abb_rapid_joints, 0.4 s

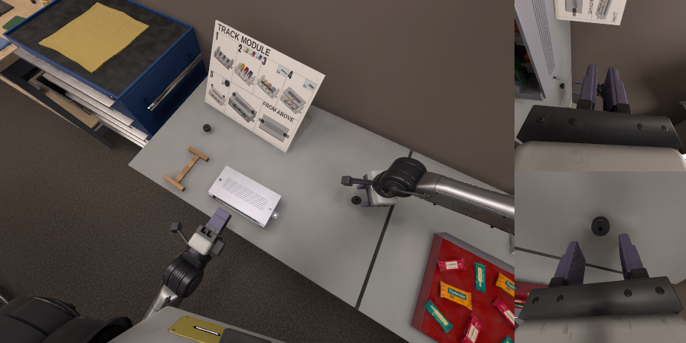R joints 91 51 -124 108 -101 58 -44, 458 -284 82, 0 0 -100, 97 26 0, 48. L joints -45 7 -17 139 2 -4 -99, 277 126 154, 96 -28 0, 0 0 100, 13. Torso joints 438. Base. Head 14 69. Camera 214 14 711, 35 9 -93, 25 -97 0
T_ROB_R: MoveAbsJ [90.6,50.8,-123.8,108.2,-100.9,58.4,-44.5], vmax, fine, tool0;
T_ROB_R: g_MoveTo 47.8;
T_ROB_L: MoveAbsJ [-45.0,6.5,-16.6,139.2,1.9,-4.0,-99.0], vmax, fine, tool0;
T_ROB_L: g_MoveTo 12.8;
Set_torso [437.8];
Set_base [0.0,0.0,0.0];
Set_head [14.4,68.7];

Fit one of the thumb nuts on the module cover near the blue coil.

T_ROB_R: MoveAbsJ [88.6,49.9,-123.8,106.6,-101.9,57.0,-44.3], vmax, fine, tool0;
Set_base [-0.1,-0.2,0.0];
